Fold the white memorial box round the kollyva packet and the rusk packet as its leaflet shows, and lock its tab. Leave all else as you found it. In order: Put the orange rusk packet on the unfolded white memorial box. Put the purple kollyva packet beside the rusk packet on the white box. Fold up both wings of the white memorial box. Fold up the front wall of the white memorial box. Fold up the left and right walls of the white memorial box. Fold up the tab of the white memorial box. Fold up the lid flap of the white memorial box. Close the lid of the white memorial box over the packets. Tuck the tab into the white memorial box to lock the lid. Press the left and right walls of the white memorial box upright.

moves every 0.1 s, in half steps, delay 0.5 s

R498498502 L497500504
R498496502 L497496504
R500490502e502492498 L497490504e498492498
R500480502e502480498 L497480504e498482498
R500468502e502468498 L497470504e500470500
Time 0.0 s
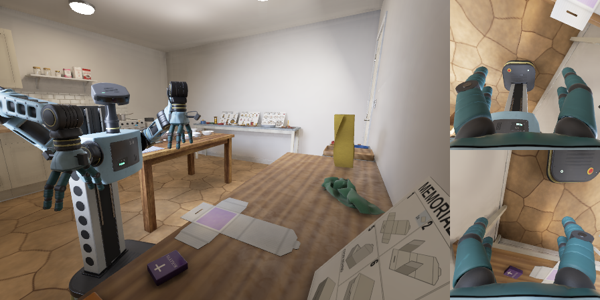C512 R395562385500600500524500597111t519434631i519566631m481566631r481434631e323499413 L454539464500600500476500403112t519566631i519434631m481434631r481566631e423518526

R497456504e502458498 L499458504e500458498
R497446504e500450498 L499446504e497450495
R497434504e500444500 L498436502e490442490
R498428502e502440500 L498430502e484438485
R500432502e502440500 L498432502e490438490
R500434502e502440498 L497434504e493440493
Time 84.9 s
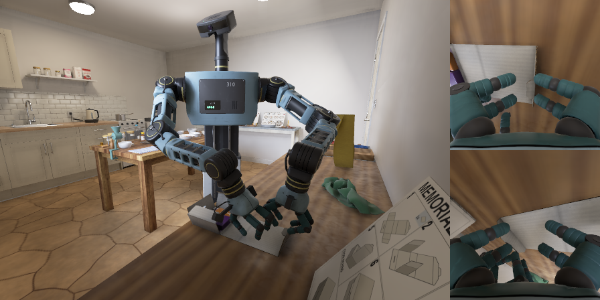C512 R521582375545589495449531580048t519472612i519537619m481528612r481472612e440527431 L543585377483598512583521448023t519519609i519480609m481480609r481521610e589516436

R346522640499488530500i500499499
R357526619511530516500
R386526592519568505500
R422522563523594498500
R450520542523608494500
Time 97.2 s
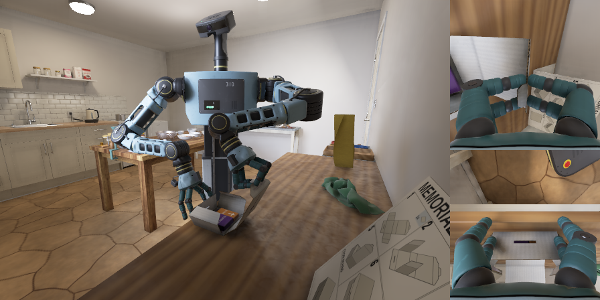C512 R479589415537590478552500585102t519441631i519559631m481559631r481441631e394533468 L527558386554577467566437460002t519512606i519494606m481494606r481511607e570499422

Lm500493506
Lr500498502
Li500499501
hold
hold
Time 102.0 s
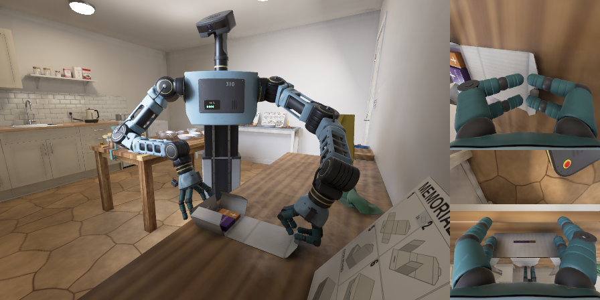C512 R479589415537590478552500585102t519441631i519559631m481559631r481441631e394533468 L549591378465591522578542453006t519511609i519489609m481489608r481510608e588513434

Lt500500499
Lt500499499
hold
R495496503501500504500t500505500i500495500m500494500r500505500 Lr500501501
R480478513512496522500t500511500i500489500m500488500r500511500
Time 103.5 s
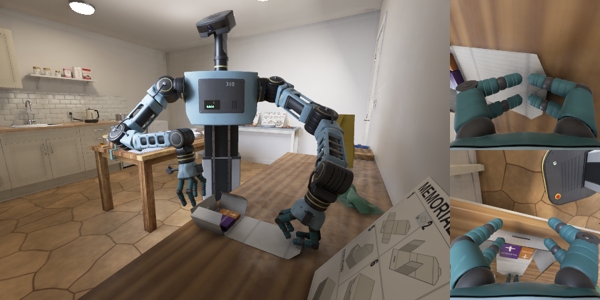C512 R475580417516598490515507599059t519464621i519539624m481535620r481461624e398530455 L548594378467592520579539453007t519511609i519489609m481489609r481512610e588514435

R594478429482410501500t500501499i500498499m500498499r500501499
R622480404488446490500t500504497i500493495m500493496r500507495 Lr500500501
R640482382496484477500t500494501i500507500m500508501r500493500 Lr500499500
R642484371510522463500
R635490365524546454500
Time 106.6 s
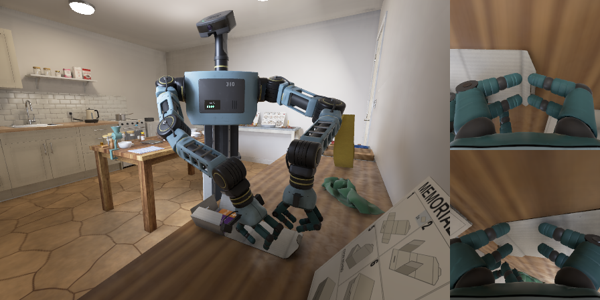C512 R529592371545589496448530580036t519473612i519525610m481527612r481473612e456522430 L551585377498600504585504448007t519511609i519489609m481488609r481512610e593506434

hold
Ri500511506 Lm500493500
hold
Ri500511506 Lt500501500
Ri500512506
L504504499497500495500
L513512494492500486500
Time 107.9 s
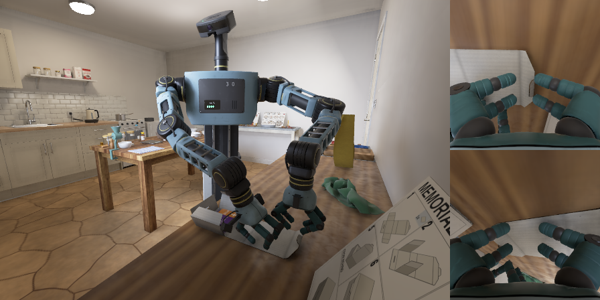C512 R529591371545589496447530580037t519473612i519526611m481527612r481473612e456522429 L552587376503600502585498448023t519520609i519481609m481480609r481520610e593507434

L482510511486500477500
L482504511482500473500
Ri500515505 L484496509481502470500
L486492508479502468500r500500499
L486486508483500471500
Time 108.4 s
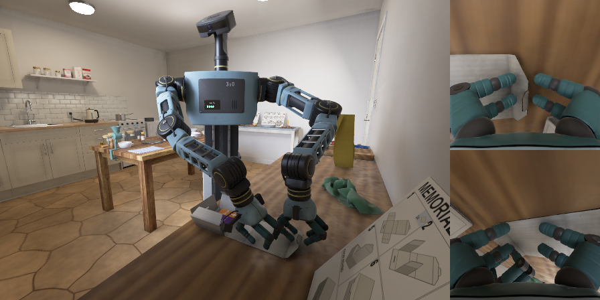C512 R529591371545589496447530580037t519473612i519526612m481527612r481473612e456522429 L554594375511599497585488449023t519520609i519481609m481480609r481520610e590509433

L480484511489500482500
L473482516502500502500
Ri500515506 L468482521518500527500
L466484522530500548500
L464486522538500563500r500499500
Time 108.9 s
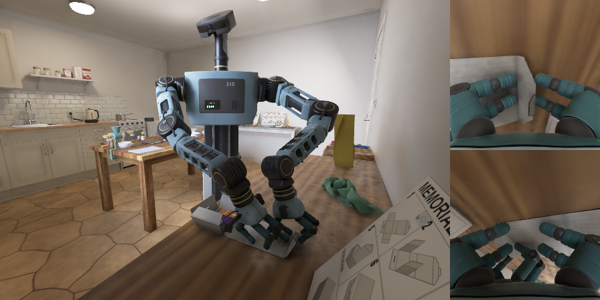C512 R529591371545589496447530579038t519473612i519527612m481527612r481473612e457521429 L552594377530594484580466451023t519520609i519481609m481480609r481520609e587510432

L464490520539500566500
L469494517536500563500
L476500512528500550500
Ri500516506 L482506509517500531500r500498499
L486508508r500497499
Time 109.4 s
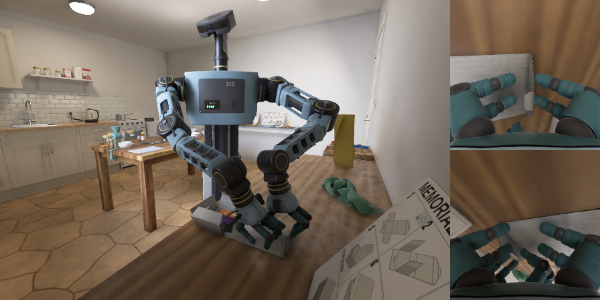C512 R529591371545589496447530579038t519473612i519527612m481527612r481473612e457521429 L546591380515599495584484448023t519520609i519481609m481480609r481521609e589509433

L489508506
L493506505r500497499
hold
hold
hold
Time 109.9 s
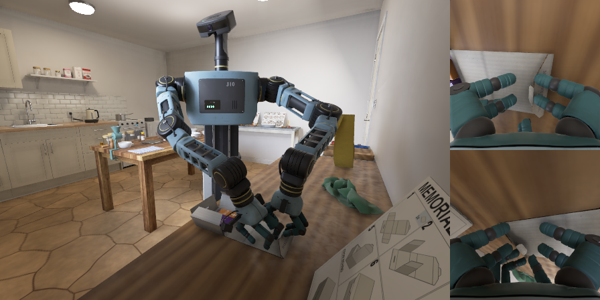C512 R529591371545589496447530579038t519473612i519527612m481527612r481473612e456521429 L541591383484598512584520449023t519520609i519481609m481480609r481521609e591512435

hold
L507482495
L516462491
L520430487499500496500
R495508505i500517506 L523410486495500491500r500500501
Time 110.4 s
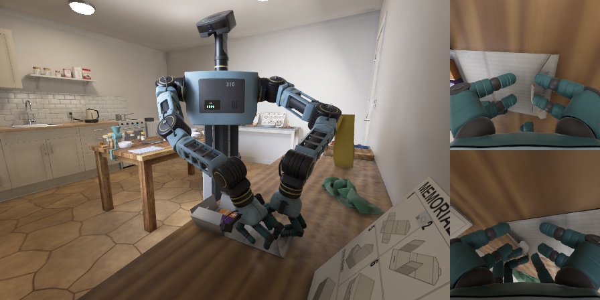C512 R529591371545589496447530579038t519473612i519527612m481527612r481473612e457521429 L540592384484598512584520449023t519520609i519481609m481480609r481519608e591512435

R495494505 L538406478492500486500r500501501
R491474507 L557416465491500482500
R472438520 L574446450489500482500r500501500
R449404536498500498500i500512502e392528501 L584476440489500482500
R418396565492488509500i500499497 L575508430487500483500
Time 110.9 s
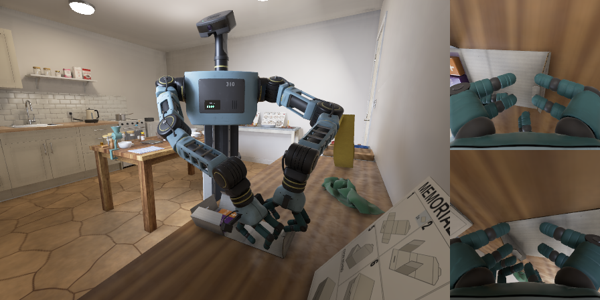C512 R529591371545589496447530579038t519473612i519527612m481527612r481473612e456521429 L543584382485598512584519449023t519520609i519481609m481480609r481518609e594508435

R392408595484474522500i500493494 L559526429486500485500
R372444626473454540500i500493494 L536528447
R361476646469444551500i500495496 L519518471
R348500652475450548500
R340514649489470539500 L502502498496500497500
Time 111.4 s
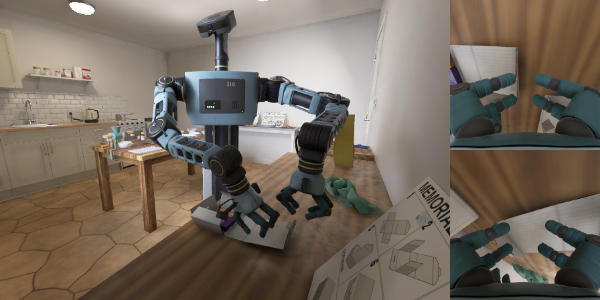C512 R523579375545589495447531579046t519473612i519535618m481527612r481473612e442525429 L557574372496600505585506448023t519520609i519481609m481480609r481519609e596502434

R348520628506510523500
R368524607516550511500
R401524576522584502500
R432522553523604496500
R455520535522614492500
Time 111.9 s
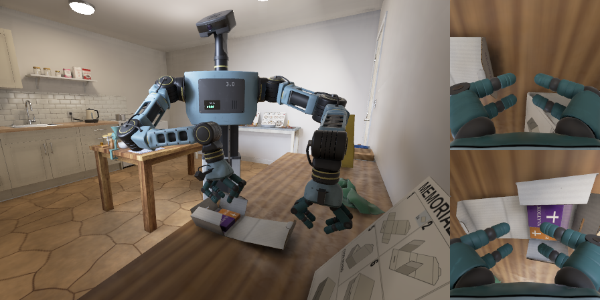C512 R497573400522597487420525554039t519473612i519528612m481527612r481473612e414526436 L561577365500600501585500448023t519520609i519481609m481480609r481519609e593503432

R467518527520618491500
R474518522518618491500
R474516520518618491500
R476518520518618489500
R476516520516614489500
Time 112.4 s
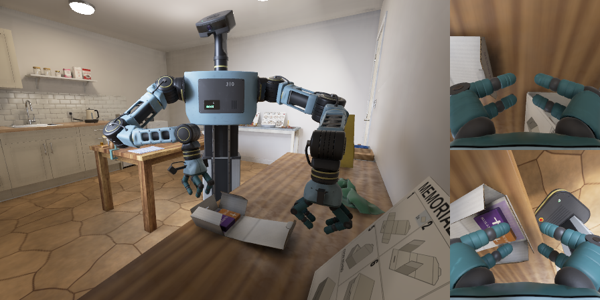C512 R477577415515598490455515588038t519473612i519527612m481527612r481473612e398527449 L561578365501600500585499448023t519520609i519481609m481480609r481519609e593503432

R483512515512584492500
hold
hold
R498500502502506500500
R500500502
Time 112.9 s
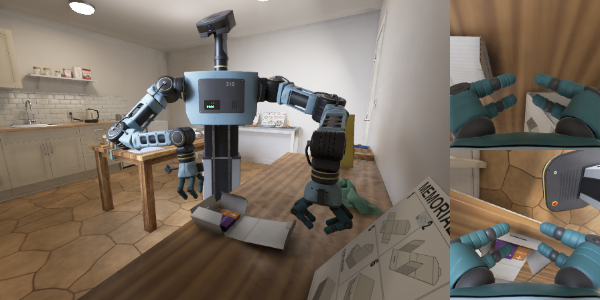C512 R472581419515598491539503592038t519473612i519527612m481527612r481473612e396531459 L561578365501600500585499448023t519520609i519481609m481480609r481519609e593503432

hold
R500498502498500500500t500493505i500507506m500508506r500492506 Lt500505500i500494500m500495500r500506500
R504492501495500493500t500485515i500520519m500520519r500480519 Lt500516509i500482510m500483510r500518510
R507490497491500484500t500470518i500526518m500526518r500474518 L499504504t500522520i500476522m500476522r500524522
R513510494486500477500 L495526503t500517518
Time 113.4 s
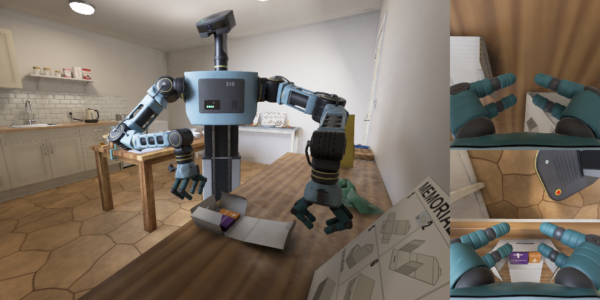C512 R471582420515598491552500585038t519473612i519527612m481527612r481473612e396532461 L561578365501600500585499448023t519520609i519481609m481480609r481519609e592503432

R520534489484500473500i500515504m500515504r500485504 L493550505500498502500i500489511
R527548484482500473500i500508501m500508501 L491562505t500505504i500495504m500495504r500505504
R532544481482500473500 L493560507i500498501m500498501
R531530483487500480500 L488546508
R524516488 L486530510
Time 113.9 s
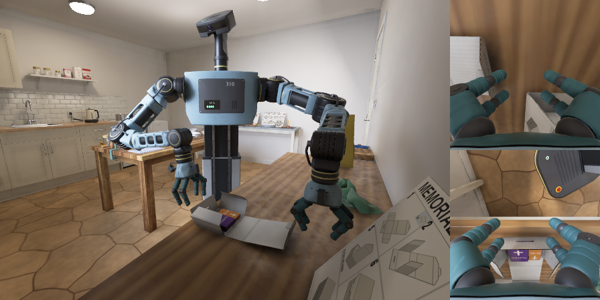C512 R472581419521597487552500585090t519445630i519551630m481551630r481449630e394531463 L561579365501600500585499448066t519541627i519459628m481459627r481541627e592504432

R515506495 L481510513501500504500
L481490513505502509500
L481470513508500514500
R502500500 L481454515509500516500
L477442516508500514500
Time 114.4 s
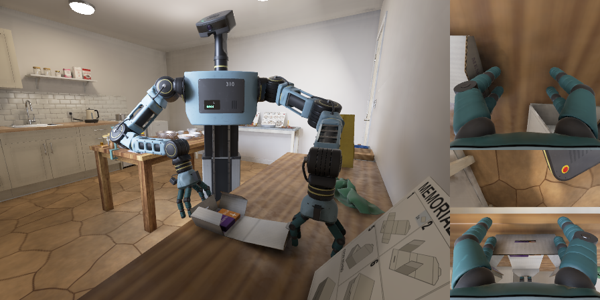C512 R478588415535591479552500585102t519441631i519559631m481559631r481441631e394532467 L559589366500600500586500449076t519546631i519454631m481454631r481546631e589508432

L470434521506500511500e520472500
L461428526
L454424531502500502500i500498500
L445424535500500498500m500498500
Rr500501500 L438428540499500496500i500497500
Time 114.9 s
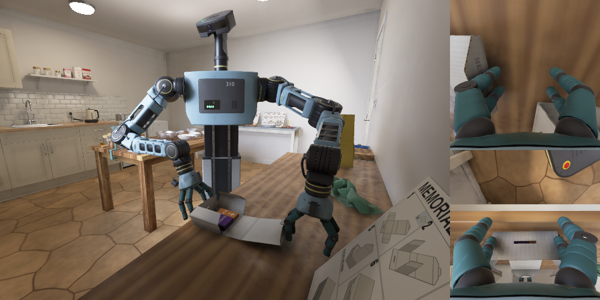C512 R479589415536591478552500585102t519441631i519559631m481559631r481441631e394533467 L556584368492600504585509449075t519546631i519455631m481455631r481546631e591507433

L429438544m500497500
L423448547i500497500
Rm500499501 L418460551
L418470551
L439480538i500498500
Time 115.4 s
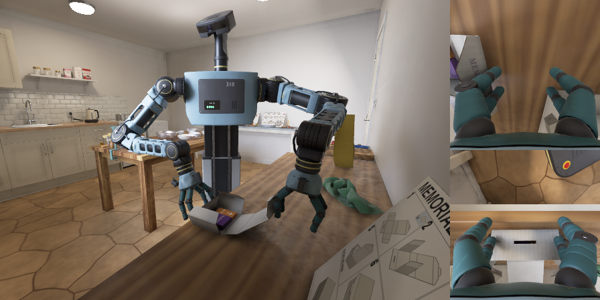C512 R479589415536591478552500585102t519441631i519559631m481559631r481441631e394533467 L547570374490599505585511449075t519546631i519455631m481455631r481546631e595501433

L465490524
L486496512502500502500
Lm500501500
Rm500499500
hold
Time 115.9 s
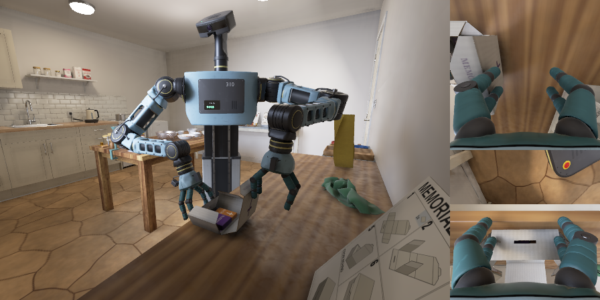C512 R479589415536591478552500585102t519441631i519559631m481559631r481441631e394533467 L532562383492600505585510449077t519546631i519453631m481453631r481546631e593500431

L495500503t500506500i500493499m500495500r500506500
L475498516505500509500t500508500i500489499m500492500r500508500
L450498530511500518500t500507500i500489499
Rr500499500 L434504541516500527500i500491499
L427514546519500532500
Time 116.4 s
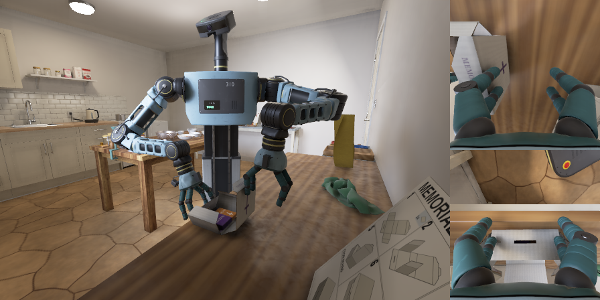C512 R479589415536591478552500585102t519441631i519559631m481559631r481441631e394533467 L530561384491599505585511449077t519546631i519453631m481454631r481546631e593500431

Rm500499500 L429526546520500534500
L432536543522500536500i500498500
L441542538522500536500i500499500
L447546533522500536500i500501501
Rr500501500 L454546529520500536500i500502501
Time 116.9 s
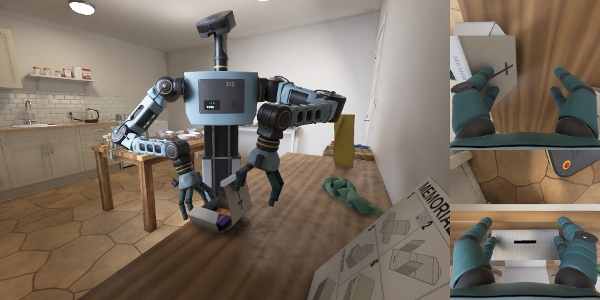C512 R479589415536591478552500585102t519441631i519559631m481559631r481441631e394533467 L521562389480597512583524450096t519554631i519442630m481446631r481554631e591502431

L461544526518500534500i500503501
L475532518512500524500i500503500
Li500503500
Li500503500
Li500503500
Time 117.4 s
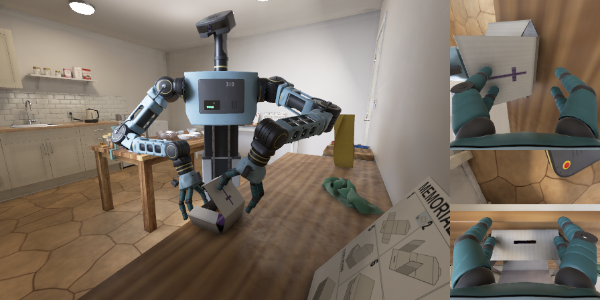C512 R479589415536591478552500585102t519441631i519559631m481559631r481440631e395533467 L509569396457587526574550455097t519554631i519441631m481446631r481554631e588511433

hold
hold
hold
hold
L501500504500500500500
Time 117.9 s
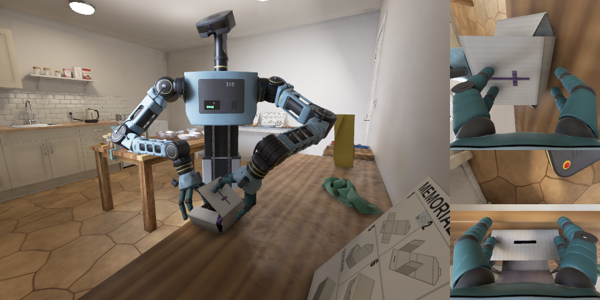C512 R479589415536591478552500585102t519441631i519559631m481559631r481441631e395533467 L505573399448580531568560459092t519554631i519446631m481446631r481554631e587515435

Rr500501500
Lm500499500
Li500501501
hold
Rr500502501
hold
L500500502t500495500i500504500m500505500r500496500
R497500504 L493504507498500498500
R493500505500498500500 L486506512495498493500t500495500m500505500r500496500
R493500505 L479508515493498491500t500495500i500504500m500505500r500496500
Rr500501500 L479506515493498491500i500504500m500505500r500495500
